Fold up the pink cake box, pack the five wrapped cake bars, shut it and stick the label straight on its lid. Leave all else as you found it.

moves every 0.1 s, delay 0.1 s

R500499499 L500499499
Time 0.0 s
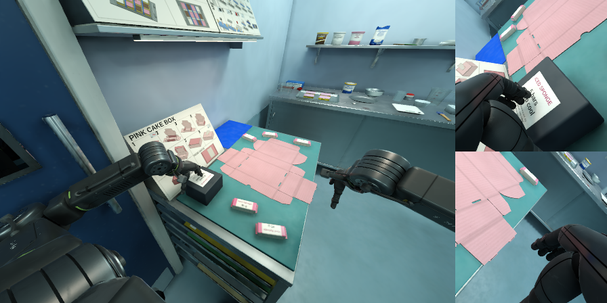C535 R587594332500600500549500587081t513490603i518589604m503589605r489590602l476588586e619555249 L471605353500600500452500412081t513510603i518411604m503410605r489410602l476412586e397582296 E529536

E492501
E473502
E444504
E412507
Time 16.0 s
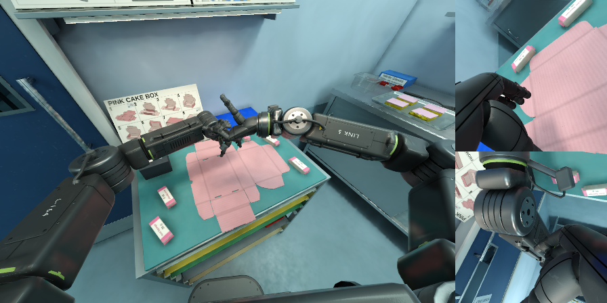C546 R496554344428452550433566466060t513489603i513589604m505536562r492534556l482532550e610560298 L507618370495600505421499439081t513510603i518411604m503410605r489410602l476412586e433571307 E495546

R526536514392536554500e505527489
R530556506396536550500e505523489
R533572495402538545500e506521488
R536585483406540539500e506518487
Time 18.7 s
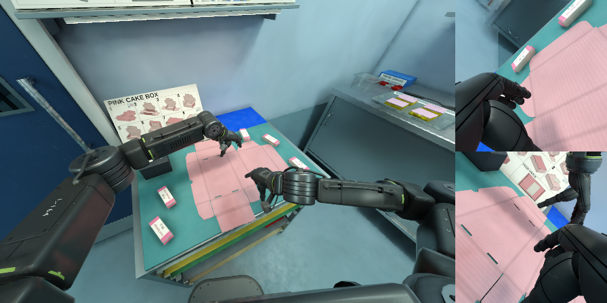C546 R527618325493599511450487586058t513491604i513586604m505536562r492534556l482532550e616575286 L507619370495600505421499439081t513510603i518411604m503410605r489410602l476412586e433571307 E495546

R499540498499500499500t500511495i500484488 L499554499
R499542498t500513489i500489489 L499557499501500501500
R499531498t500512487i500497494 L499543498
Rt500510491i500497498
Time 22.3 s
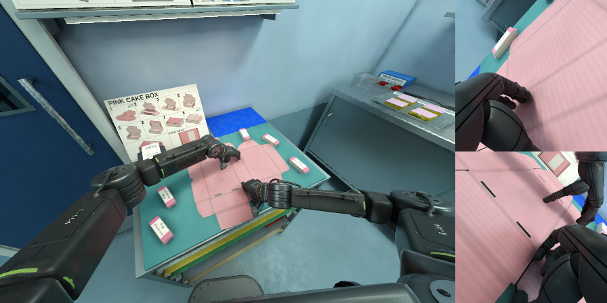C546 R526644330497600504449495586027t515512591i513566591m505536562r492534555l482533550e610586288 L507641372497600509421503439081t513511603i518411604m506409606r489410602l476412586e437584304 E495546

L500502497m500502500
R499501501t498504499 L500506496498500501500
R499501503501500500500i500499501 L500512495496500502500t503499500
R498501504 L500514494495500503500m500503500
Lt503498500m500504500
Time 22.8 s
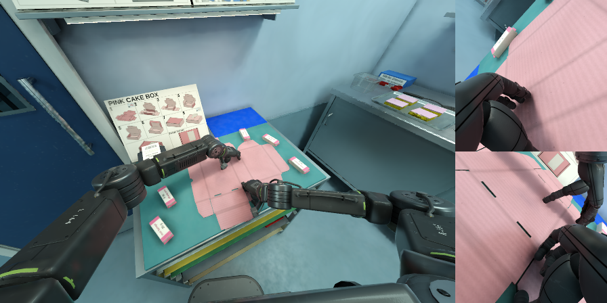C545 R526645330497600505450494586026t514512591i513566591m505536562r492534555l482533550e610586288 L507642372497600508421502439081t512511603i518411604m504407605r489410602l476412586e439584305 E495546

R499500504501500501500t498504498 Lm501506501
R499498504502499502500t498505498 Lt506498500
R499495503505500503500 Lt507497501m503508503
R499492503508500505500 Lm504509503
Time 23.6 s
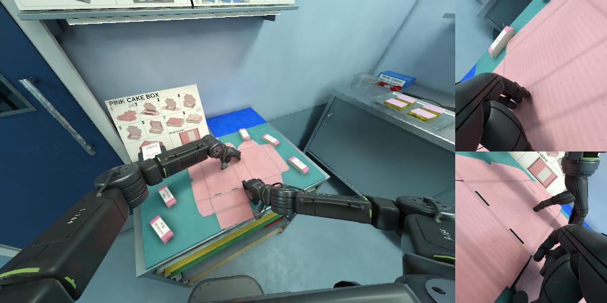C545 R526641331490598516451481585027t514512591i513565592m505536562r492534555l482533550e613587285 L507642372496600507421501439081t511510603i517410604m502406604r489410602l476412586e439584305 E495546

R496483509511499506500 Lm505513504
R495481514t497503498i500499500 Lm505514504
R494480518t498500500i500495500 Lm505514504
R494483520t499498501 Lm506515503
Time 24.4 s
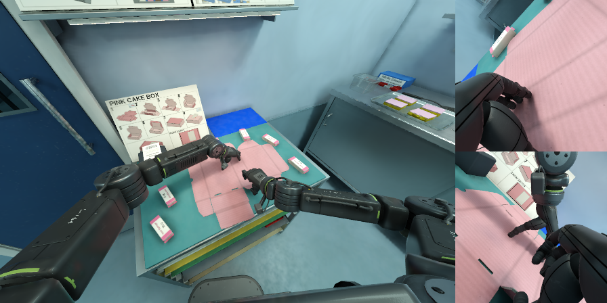C545 R523628339483594529452466581022t514513590i514559591m505536562r492534555l482533550e613584287 L507642373496600507421501439081t514510603i519411604m502407605r489410602l476412586e439584306 E495546

R488507536t500507500i501495499m500500498e483504519 Li499500500
R488513534t501504501i501495499m500500498r500500498e482507517 Lm506519503
R489517532t501496502i499504502m500500501r500500501l500500501 Lt504495501m505519503
R490522529t501497501m500500503r500500502 Lt503496501m504520503
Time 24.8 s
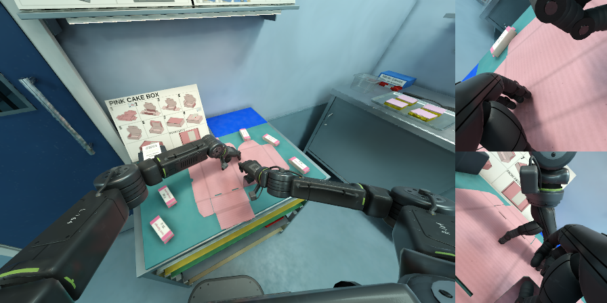C545 R519630349483594529452466581009t514523589i515553589m505536559r492534553l482533548e608586292 L508641372497600507421502439081t516511602i518411604m504407605r489410602l476412586e439584305 E495546

R492521522
Rt500499501l500500501 Lt501495501m504521503
R500496501499501500500r500500501 Li500499500
R504478490497501499500 Lt500495501m503521503
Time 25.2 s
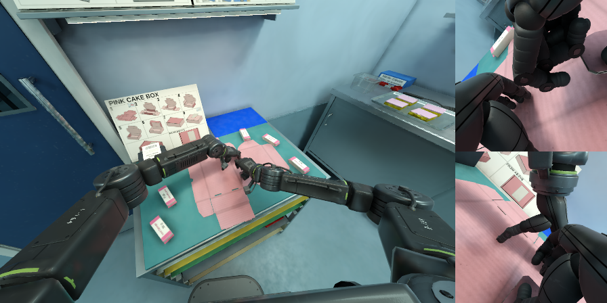C545 R517636355483594529452466581016t514519591i514559592m505536563r492534555l482533549e604588294 L508641372497600507421502438081t516512602i518411604m504408605r489410602l476412586e439584305 E495546

R507469481496500498500 Lt499495501m503522503
R509470476495500497500
R510473474495500496500t500501500 Lm504523502
R510476473494500496500
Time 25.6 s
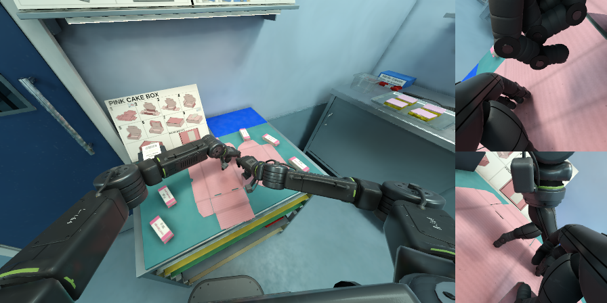C545 R519628351484595526452469582016t514519591i514559592m505536563r492534556l482533550e607584293 L508641372497600507421502438081t515511602i518410604m503408605r489410602l476412586e439584305 E495546

R508482478 Lt499495500m504524502
hold
hold
Lt499496501m504524502
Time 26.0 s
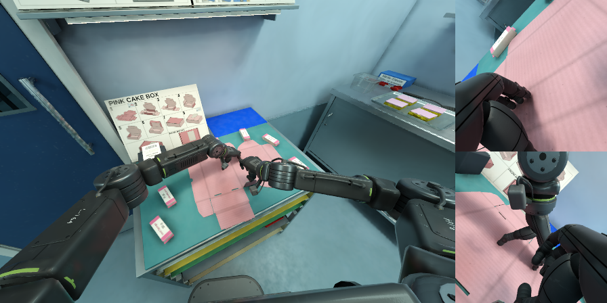C545 R521622343488597522451475584015t514520591i514559592m505536563r492534556l482533550e611580292 L508641372497600507421502438081t514511602i518410604m503409605r489410602l476412586e439584305 E495546

Lt499496501
Lm504525502
Lt499495501
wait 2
R500500501 Lt498495501m504525502
R500501502 Lm504525503
L497514496
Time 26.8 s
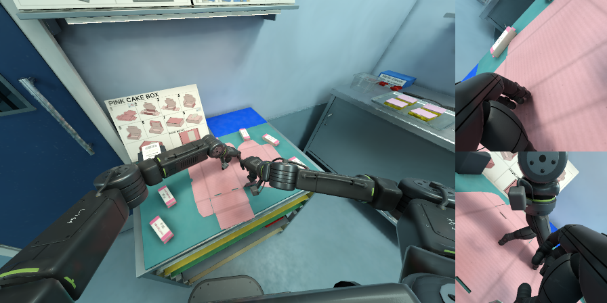C545 R522622343488597521451475584015t514520591i514559592m505536563r492534556l482533550e611580292 L508641372497600507421502438081t514510602i518410604m504410605r489410602l476412586e439584305 E495546

hold
R499500500
Lt499496500
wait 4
Lt498497501
hold
Lm503523502
hold
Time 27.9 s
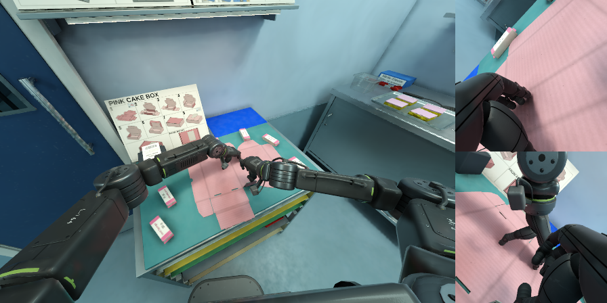C545 R522622343488597521451475584015t514520591i514559592m505536563r492534556l482533550e610580292 L508641372497600508421502438081t513509602i518410604m504411606r489410602l476412586e439584305 E495546

hold
hold
hold
Lm503522501
hold
hold
hold
Lm503521502
hold
hold
hold
hold
hold
Lm503520502
hold
hold
hold
hold
hold
hold
Lm504519502
hold
hold
hold
hold
Lm504519503
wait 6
Lm503519502
hold
hold
hold
hold
hold
R506499498489502509500t499494500i499506500 L496488495
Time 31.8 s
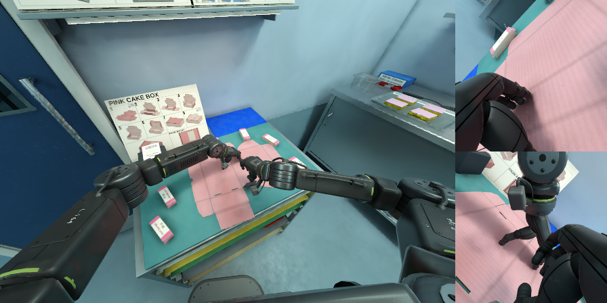C545 R522622343488597521451475584015t514520591i514559592m505536563r492534556l482533550e610580292 L508641372497600507421502438081t513509603i518410604m503411605r489410602l476412586e439584305 E495546

R513497496479505518500t498491500i499509500e518482487 L494462492496502503500m503518502
R519494494471507525500 L488439484497505502500t500500501
R521492491469508528500 L481427471498508501500t501503501m500496500
R518494491473507525500 L469439454499512501500t501503500m499485498e444473490
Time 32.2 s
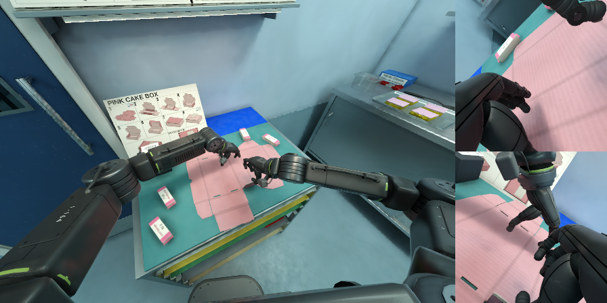C546 R526621340467595497460489591028t512511591i513567592m505536563r492534556l482533550e616574285 L505628367495600505419499442077t512508603i518410604m506427607r489410602l476412586e431577304 E495546

R514498493479506520500t501500500 L460458441499515500500t501502500m499484498e437481480
R508500497487504513500 L453482434499517500500m498490498
L452504432498518500500t500501500
L457529438498516500500
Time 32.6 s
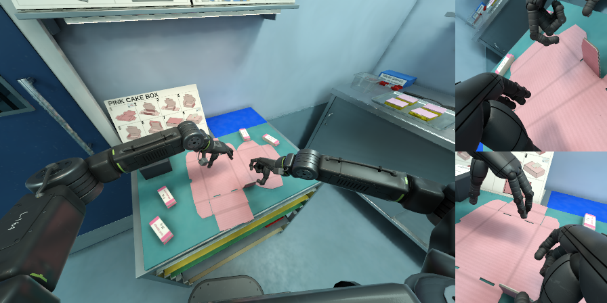C546 R529621338451586483466499594028t513511591i513568592m505536563r492534556l482533550e620571283 L494618352496600506411499454081t513510603i518410604m505411605r489410602l476412586e416573300 E495546

L465547448498513500500m499499500
L476553463499509500500
L486550478
L493541488
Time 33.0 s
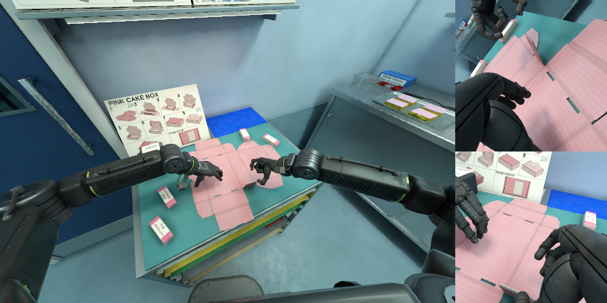C546 R529621339450585482466500594028t513511591i513568592m505536563r492534556l482533550e620571282 L484633336497600506406499467081t513511603i518410604m503410605r489410602l476412586e402580287 E495546

L497533495
L498526497
L499521498
L499515498e503503502
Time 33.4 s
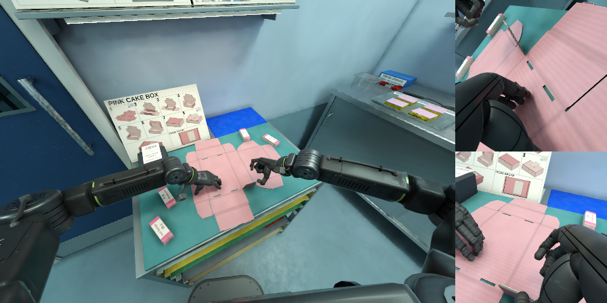C546 R529621339450585482466500594028t513511591i513568592m505536563r492534556l482533550e620571282 L483641335498600506406500467081t513511603i518410604m503410604r489410602l476412586e402584285 E495546

Le503501503
hold
Li500501500m501501502
Lm502500503
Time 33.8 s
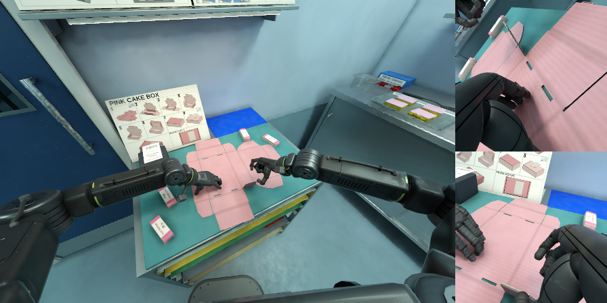C545 R529621339450585482466500594028t513511591i513568592m505536563r492534556l482533550e620571284 L483642336499600508406502467081t512512603i517410604m502410603r489410602l476412586e402583286 E495546

Li501501500
Lt502498501
Rt500498502i500502504m500500503r500500501 Lm501500504
Rt501493509i501509511m499501517r500498510l501498505 Li500501501
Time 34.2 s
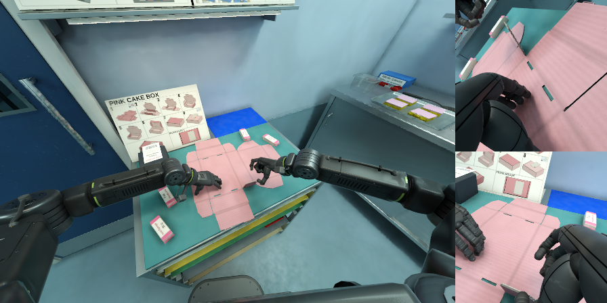C545 R529620339450585482466500594028t513511591i513568592m505536563r492534556l482533550e620571284 L483642336500600508406502467081t512512603i518411604m503410604r489410602l476412586e402583286 E495546

Rt502485512i502517512m498519535r499506531l501500522 Lt501498501i500500501m501500503
Rt500482509i503515508m498547537r497533545l497520538
Rt499486504i504511502m499546524r498555534l492549532
Rm500533508r499550514l493552514
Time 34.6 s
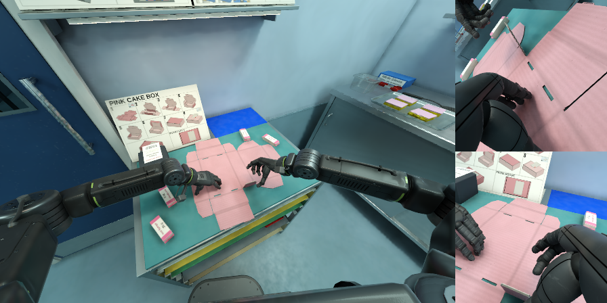C545 R529620339450585482466500594076t514492604i516588605m503574605r490562602l479552589e620571284 L483641336500600508406503467081t512511603i518413605m503410605r489410602l476412586e402583286 E495546

Rt499497500m500515500r500524501l498532499 Lt502498501i500498499m502500502
Rm500507499r500510498l501512496
Rl501505497 Li499497499
R500503501t500507501i500497501m500498500r500499499l500498501
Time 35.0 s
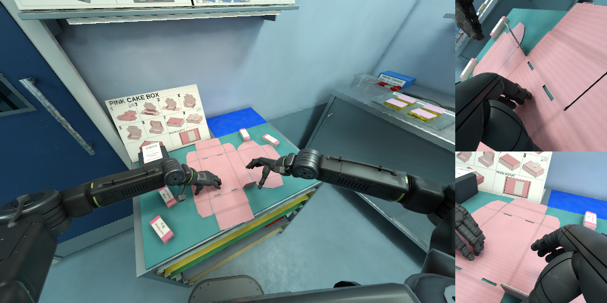C545 R529620339450585482466500594081t513490603i517588605m503589605r489589602l477585587e620571284 L483641336500600508406503467081t513511603i518413605m503410605r489410602l476412586e402583286 E495546

R499516499t500512501i500492501m500491500r500492500l500493503 Li500496499
R498529498t500515501i500488501m500488500r500488500l500489504 Li500499500
R499533498t500512500i500492499m500488500r500488500l500489502
R500528499t500512500i500496498m500488500r500488500
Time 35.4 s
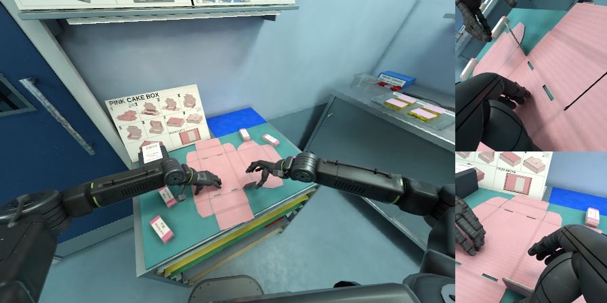C545 R529627339450585482466500594059t513505605i517575607m503577605r490577602l477573592e619574284 L483641336500600508406503467081t513511603i517411604m504410605r489410602l476412586e402583286 E495546

R500518501t500513500i500495499m500488500r500488500l499492499
R500509502t500507500m500495500r500495500l500497500
R499503505t500504500i500495500m500495500r500495500l500495500 Lt501497501
R498500507t500503500i500496500m500495500r500495500l500495500 Lm501501502
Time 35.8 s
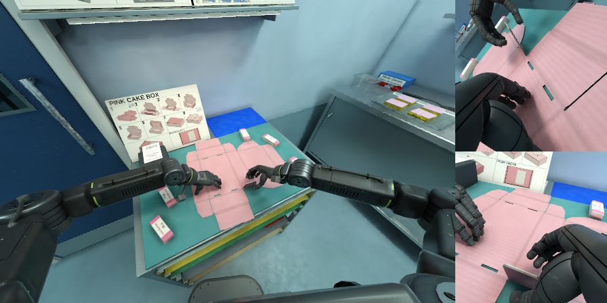C545 R528631339450585482466500594042t513515605i517571605m503568605r490568602l477566592e619576284 L483641336500600508406503467081t513511603i517410604m504410605r489410602l476412586e402583286 E495546

R498499509i500495500m500495500
R497499509t500503500i500495500m500495500r500495500l500495500
R497499510t500504500i500495500m500495500r500495500l500495500
R496500511t500504500i501495500m500495500r500495500l500495500
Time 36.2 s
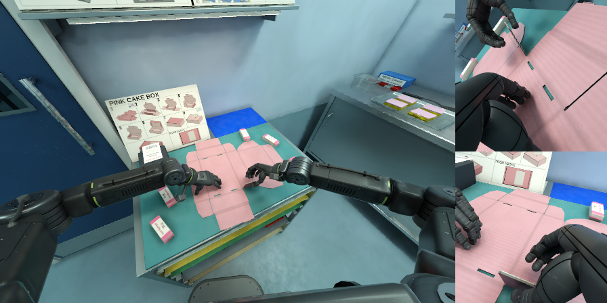C545 R528631341450585482466500594033t513518605i517565605m503562605r490562602l477560592e618576285 L483641336500600508406503467081t513511603i517410604m504410605r489410602l476412586e402583286 E495546

R498500509t500504500i501495500m500495500r500495500l500495500
Rt500505500i500495500m500495500r500495500l500495500
Rt500505500i500495500m500495500r500495500l500495500 Lt501497501
Rt499505500i500495500m500495500r500495500l500495500
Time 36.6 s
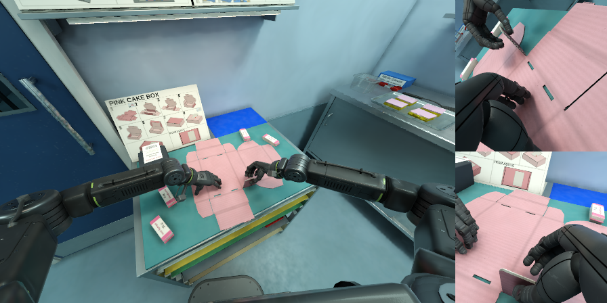C545 R527631343450585482466500594022t513523605i518559605m503555605r490555602l476554592e616577287 L483641336500600508406503467081t513511603i517410604m503410605r489410602l476412586e402583286 E495546

Rt499505500i500495500m500495500r500495500l500495500
R500501501t500506500i500494500m500495500r500495500l501495500 Lm501501502
Rt500506500i500494500m500494500r500495500l501495500
Rt500506500i500494500m500494500r500495500l500496500
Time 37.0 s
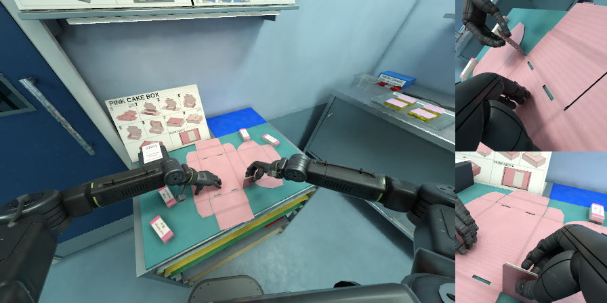C545 R527631343450585482466500594008t513530605i518552606m503548606r490548602l477547592e616577287 L483641336500600508406503467081t513511603i517410604m503410605r489410602l476412586e402583286 E495546

Rt500506500i500494500m500494500r500494500l500497500
Rt500506500i500494500
Rt500501499i500494499m500499499
Rt500508497i500498499m500497498r500498499l500497500
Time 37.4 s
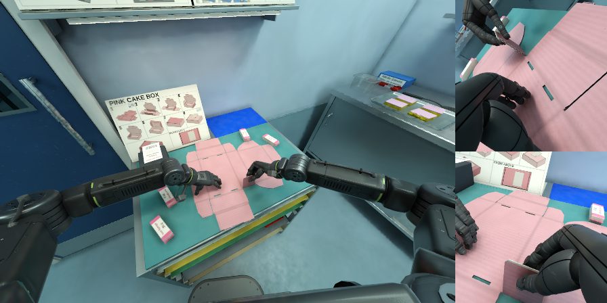C545 R527631344450585483466499594000t513532606i518546606m503545606r489544603l477544592e616577287 L483641336500600508406503467081t513511603i517410604m503410605r489410602l476412586e402583286 E495546

Rt501515495i499496498m500496498r500497499
Rt502521492i499494497m500495498
Ri499492497m501494497r501497499 Lm501502502
Rr501495498
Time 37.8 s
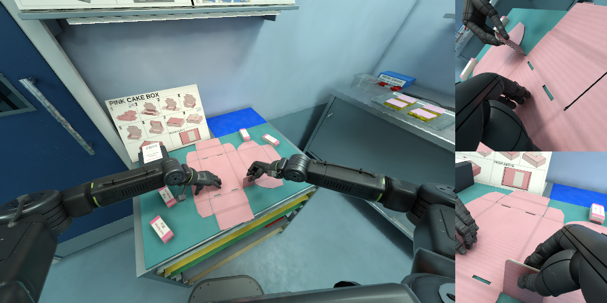C545 R527631343450585482466499594000t513534605i517546605m503545606r489544603l477541592e616577287 L483641336500600508406503467081t513511603i517410604m503410605r489410602l476412586e402583286 E495546

hold
R497499500500500499500
R489496498501500496500m500493497
R481493496502500493500
R475493493503500491500 Lt501496501
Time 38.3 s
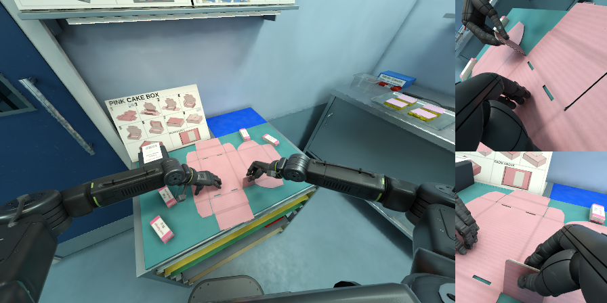C545 R525630343452586483466500594000t512534605i517545605m504544606r489543603l477541592e615577288 L483641336500600508406503467081t513511603i517410604m503410605r489410602l476412586e401583286 E495546

R472495491503501490500
R470499490503501490500e480510518
R469503490503500491500
R470507490504500491500 Lt501495502m501500503
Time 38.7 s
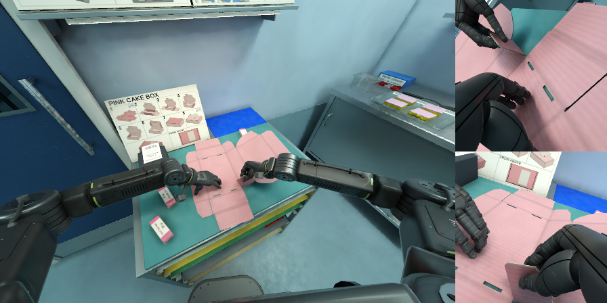C545 R518629341462592486466500594000t511534605i517546606m503544606r489543603l476541592e609580293 L483642336500600508406503467081t513512603i517410604m503411605r489410602l476412586e401583286 E495546

R471511490504500491500
R473515490503500491500 Lt501494502
R476519491503500491500
R479522493503500490500t505518493i500491496m500494497l501499500
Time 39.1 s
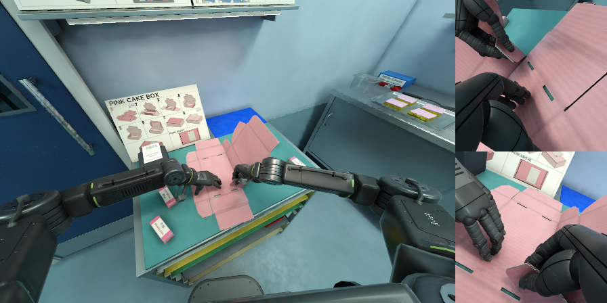C545 R510632338472595490466500594000t511534605i517546606m503544606r489542602l477541592e602585298 L483641336500600508406503467081t513510603i517410604m503410605r489410602l476412586e401583286 E495546

R483521494503500492500
hold
R494510497500500498500t506519492m501495498l499500500 Lm501501502
R498504499
